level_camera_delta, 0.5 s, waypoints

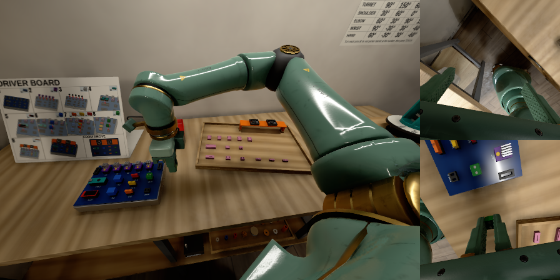R -108 320 267, 1 100 1, -6 0 100, 13. L -490 176 -37, 0 100 0, 79 0 61, 110. Base. Head -38 40. Camera 413, 0 64 77, 100 0 0

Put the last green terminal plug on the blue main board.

R427519451499495502487 L500500500500500500500 B500500500
